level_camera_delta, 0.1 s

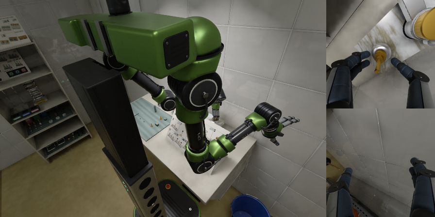R 538 645 542, 82 50 26, 44 -86 28, 126, tips 0 -75 146, 12 74 147, -12 74 147. L 294 826 896, -1 100 -10, 7 10 99, 47, tips 0 32 145, 12 -32 147, -12 -32 147. Base. Camera 939, -7 61 79, 99 12 0

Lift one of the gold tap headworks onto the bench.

R500500500t500500500i500500500m500500500 L500500500500500500490t500494500i500506500m500506500 B500500500
